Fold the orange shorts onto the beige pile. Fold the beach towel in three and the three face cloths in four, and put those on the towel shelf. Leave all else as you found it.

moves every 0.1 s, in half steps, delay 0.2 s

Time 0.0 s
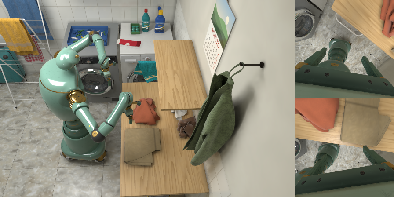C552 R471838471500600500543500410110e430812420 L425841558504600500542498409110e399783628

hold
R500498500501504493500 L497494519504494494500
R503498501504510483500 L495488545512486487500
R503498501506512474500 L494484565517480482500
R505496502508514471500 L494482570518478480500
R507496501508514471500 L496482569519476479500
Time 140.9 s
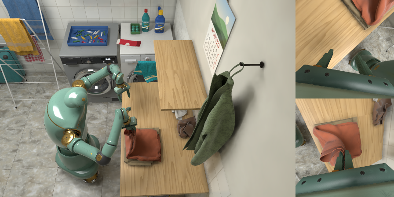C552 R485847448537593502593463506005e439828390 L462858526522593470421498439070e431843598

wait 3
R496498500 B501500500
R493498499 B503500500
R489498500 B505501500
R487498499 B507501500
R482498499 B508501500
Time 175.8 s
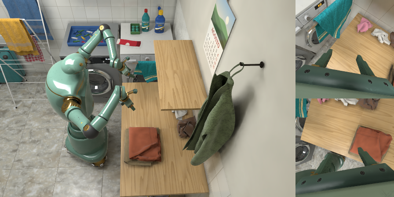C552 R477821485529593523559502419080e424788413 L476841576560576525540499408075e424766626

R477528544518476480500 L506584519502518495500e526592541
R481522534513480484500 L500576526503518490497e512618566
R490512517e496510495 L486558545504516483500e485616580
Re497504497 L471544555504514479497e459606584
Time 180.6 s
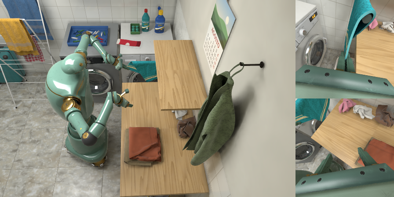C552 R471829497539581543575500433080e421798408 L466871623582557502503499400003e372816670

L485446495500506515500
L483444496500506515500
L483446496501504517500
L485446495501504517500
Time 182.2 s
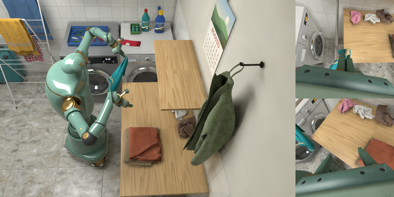C552 R471829497539581543574500433080e421798408 L459822610560579489483499401003e384803668

R493504499503496497500 L508442466500510500500
R491510495508490494494 L512448465498510496500
R491512493512488493500 L512448465498510494500
R491510495511488491497 L510448466498510494500
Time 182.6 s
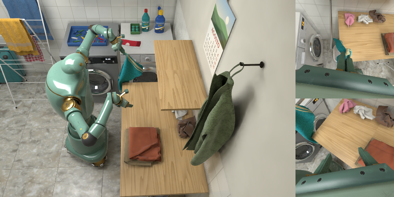C552 R471830497539580545576500435083e420799407 L461810604558580485476499403003e392795665

R490510496511488491500 L508446466497512493500
R490510496512488493500 L510448466497512493500
R490510496510488494500 L510448466498510494500
R490510496510488492497 L509450464498510494500
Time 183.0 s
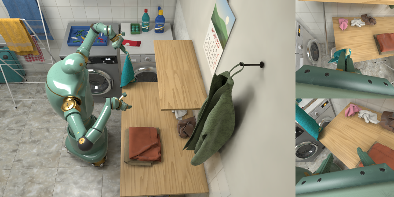C552 R469832496539574555581501442075e414804402 L463799597560577479469498405003e397789662

R490510496511488491500 L509450464498512494500
R487510495512488493500 L512448465500512494500
R487512495512488493500 L512448465498510494500
R490512496510490494500 L512450465497510493500
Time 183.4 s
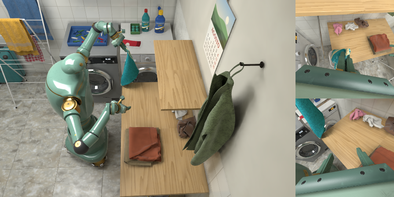C552 R467834495538567564586500449072e408808399 L466788590561575474462499408003e402783657

R493508499510490494500 L513454462497508493500
R496504500509490496503 L512460461498508494500
R497504499509490496500 L513462458498508494500
R497504499509490496500 L515462457495508493500
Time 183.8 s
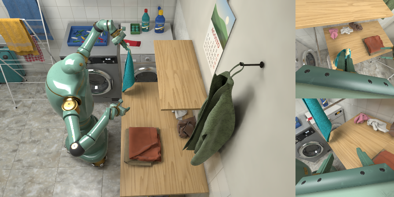C552 R465836494535559573590500457072e401811396 L469778581562572468455499411003e408776650

R498504501509490496495 L515460457495506493500
R498504501509492496500 L513460458498506494500
R497504499509492496500 L513462458498508494500
R496504500507490497500 L513462458497508493500
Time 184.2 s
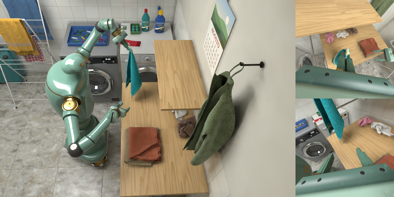C552 R465837494531554578593500463070e400812396 L472770573563569464452499413003e412773645

R496504500507490497500 L516460459495508493500
R498504501507492497500 L515462463496506495500
R497502499506496498500 L508476477498504496500
R498500501 L501490491
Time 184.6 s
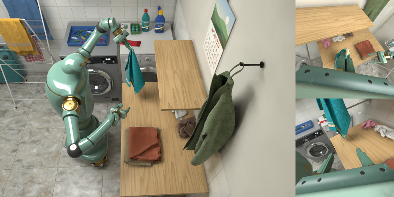C552 R464838494527548583595500469070e398813396 L476762564563566459447499415003e416768638

hold
hold
hold
hold
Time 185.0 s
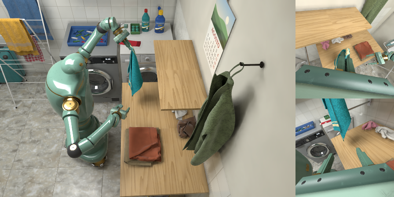C552 R464838494526547584595500470070e398814396 L476760562564565459446499416003e418767635

hold
R498498501
hold
hold
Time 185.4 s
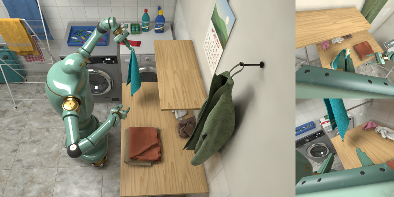C552 R464838494526547584595500470070e398814396 L476760562564565459446499416003e418767635

hold
hold
hold
hold
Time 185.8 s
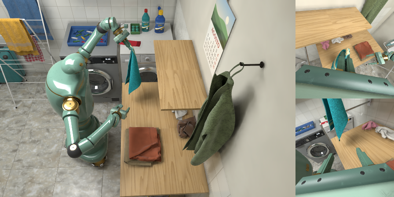C552 R464838494526547584595500470070e398814396 L476760562564565459446499416003e418767635

hold
hold
hold
hold
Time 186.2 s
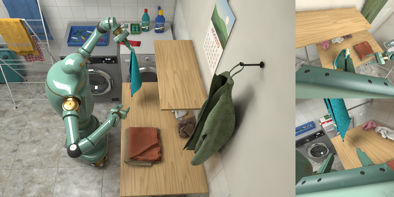C552 R464838494526547584595500470070e398814396 L476760562564565459446499416003e418767635

hold
hold
hold
hold
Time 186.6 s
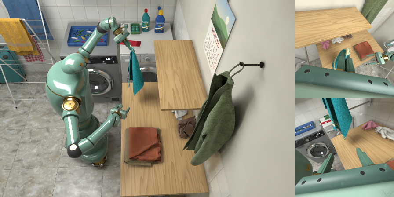C552 R464838494526547584595500470070e398814396 L476760562564565459446499416003e418767635

hold
hold
hold
hold
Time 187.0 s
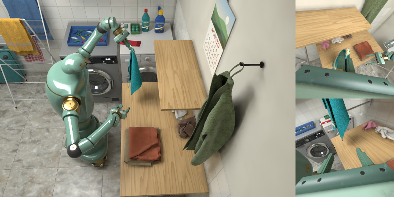C552 R464838494526547584595500470070e398814396 L476760562564565459446499416003e418767635

hold
hold
hold
hold
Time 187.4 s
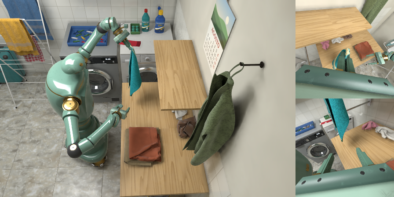C552 R464838494526547584595500470070e398814396 L476760562564565459446499416003e418767635

hold
hold
hold
hold
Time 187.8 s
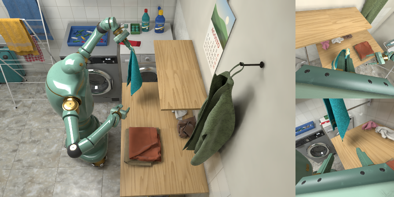C552 R464838494526547584595500470070e398814396 L476760562564565459446499416003e418767635

hold
hold
hold
hold
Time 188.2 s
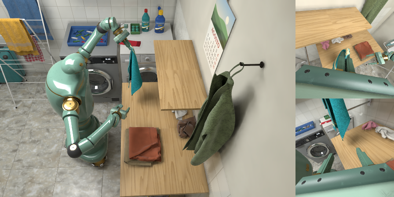C552 R464838494526547584595500470070e398814396 L476760562564565459446499416003e418767635

hold
hold
hold
hold
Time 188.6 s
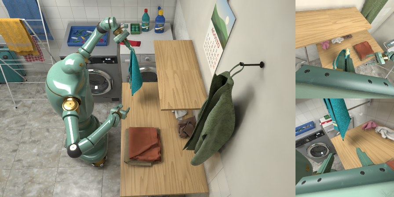C552 R464838494526547584595500470070e398814396 L476760562564565459446499416003e418767635

hold
hold
hold
hold
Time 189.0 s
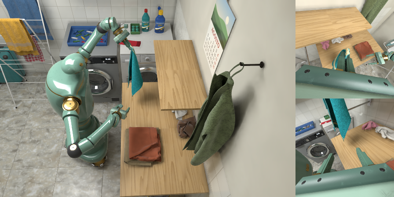C552 R464838494526547584595500470070e398814396 L476760562564565459446499416003e418767635

hold
hold
hold
hold
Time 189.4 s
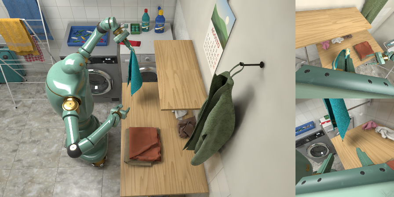C552 R464838494526547584595500470070e398814396 L476760562564565459446499416003e418767635

hold
hold
hold
hold
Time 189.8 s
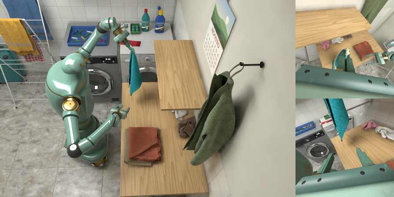C552 R464838494526547584595500470070e398814396 L476760562564565459446499416003e418767635

hold
hold
hold
hold
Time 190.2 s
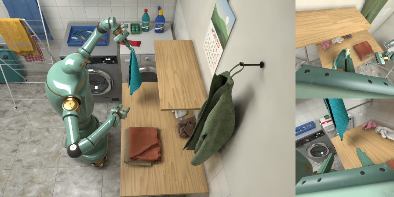C552 R464838494526547584595500470070e398814396 L476760562564565459446499416003e418767635

hold
hold
hold
hold
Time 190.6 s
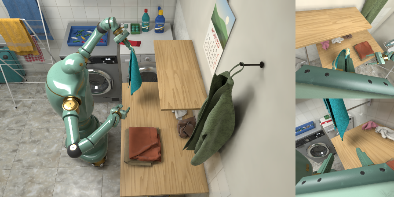C552 R464838494526547584595500470070e398814396 L476760562564565459446499416003e418767635

hold
hold
hold
hold
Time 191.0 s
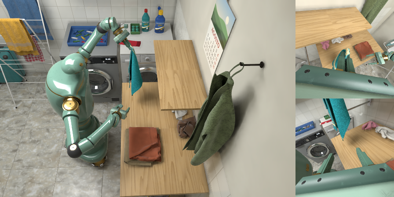C552 R464838494526547584595500470070e398814396 L476760562564565459446499416003e418767635

hold
hold
hold
hold
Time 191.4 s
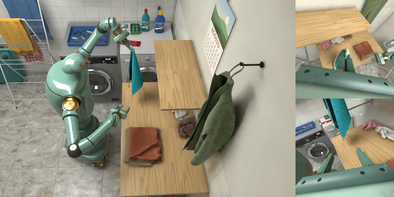C552 R464838494526547584595500470070e398814396 L476760562564565459446499416003e418767635

hold
hold
hold
hold
hold
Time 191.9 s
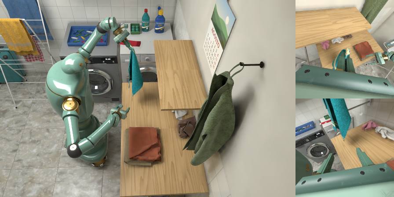C552 R464838494526547584595500470070e398814396 L476760562564565459446499416003e418767635

hold
hold
hold
hold
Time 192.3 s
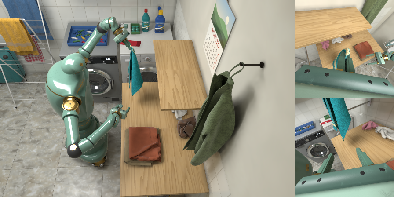C552 R464838494526547584595500470070e398814396 L476760562564565459446499416003e418767635

hold
hold
hold
hold
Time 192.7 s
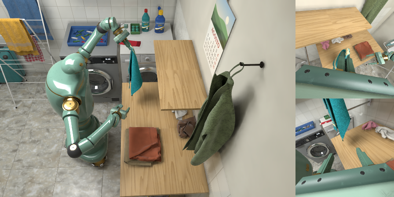C552 R464838494526547584595500470070e398814396 L476760562564565459446499416003e418767635

hold
hold
hold
hold
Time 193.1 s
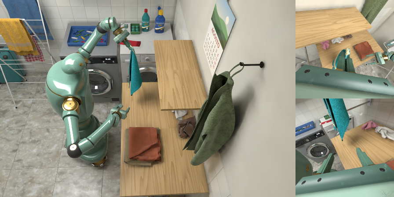C552 R464838494526547584595500470070e398814396 L476760562564565459446499416003e418767635

hold
hold
hold
hold
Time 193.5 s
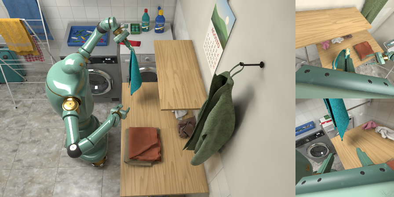C552 R464838494526547584595500470070e398814396 L476760562564565459446499416003e418767635

hold
hold
hold
hold
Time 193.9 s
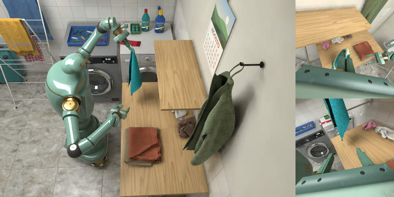C552 R464838494526547584595500470070e398814396 L476760562564565459446499416003e418767635

R502480536504494498491
R506462571506488500482
R509454589508486499500 L501500502
R508454588508486499492e579486535
R505452586507488497500e577482540
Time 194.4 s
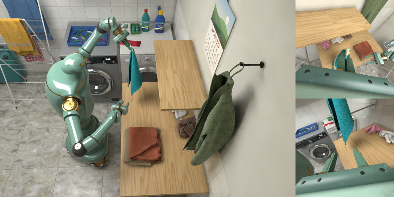C552 R465833504522544587597500476052e405814398 L476760562564565459446499416003e418767635

R503454587507488497491e575484545
R504456589508488499500
R504456589508488499491
R503456585508488499500
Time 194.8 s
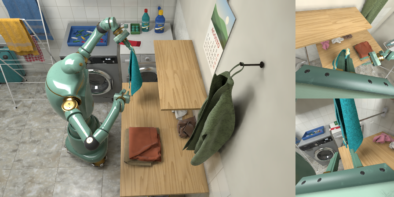C552 R466822525512538591599500487035e426810410 L476760562564565459446499416003e418767635

R501458577508488499500
R500472548506492498500
R501490517
hold
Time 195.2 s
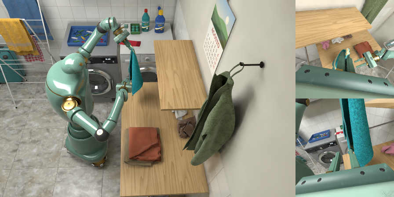C552 R466815540505534594600500495026e436809420 L476761562564565459446499416003e418767635

hold
hold
hold
hold
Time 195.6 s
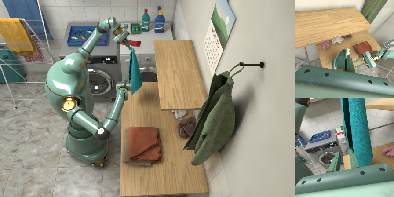C552 R466814541505534594600499495026e438809421 L476761562564565459446499416003e418767635

hold
hold
hold
hold
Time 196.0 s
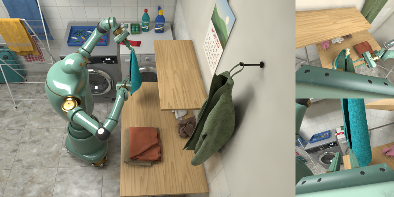C552 R466814541505534594600499495026e438809421 L476761562564565459446499416003e418767635

hold
hold
hold
hold
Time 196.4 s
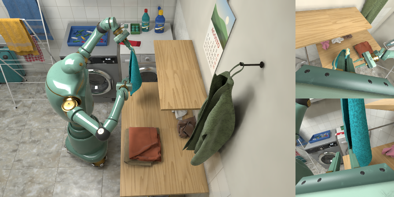C552 R466815541505534594600499495026e438809421 L476761562564565459446499416003e418767635

hold
hold
hold
hold
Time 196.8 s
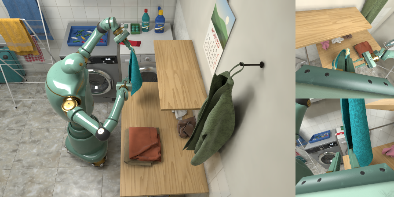C552 R466815541505534594600499495026e438809421 L476761562564565459446499416003e418767635

hold
hold
hold
hold
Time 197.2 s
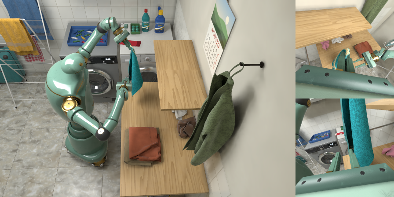C552 R466815541505534594600499495026e438809421 L476761562564565459446499416003e418767635

hold
hold
hold
hold
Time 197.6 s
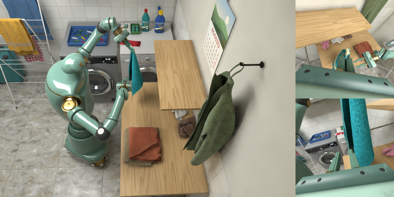C552 R466815541505534594600499495026e438809421 L476761562564565459446499416003e418767635

hold
hold
hold
hold
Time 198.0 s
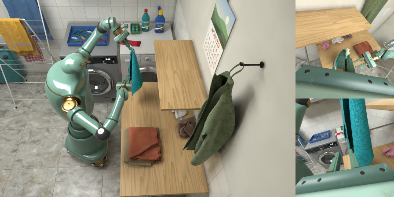C552 R466815541505534594600499495026e438809421 L476761562564565459446499416003e418767635

hold
hold
hold
hold
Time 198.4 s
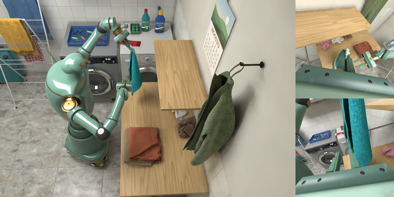C552 R466815541505534594600499495026e438809421 L476761562564565459446499416003e418767635

hold
hold
hold
hold
hold
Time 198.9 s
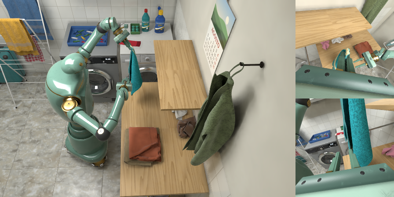C552 R466815541505534594600499495026e438809421 L476761562564565459446499416003e418767635

hold
hold
hold
hold
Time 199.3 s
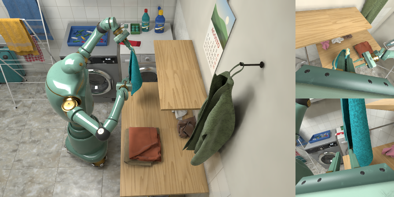C552 R466815541505534594600499495026e438809421 L476761562564565459446499416003e418767635

Re497492499 L498500501e495496504
R498500501e496488500 Le494492507
Re496490500 L498500501e497492508
R497502499e494492500 Le499492507
Re494490500 Le497490510
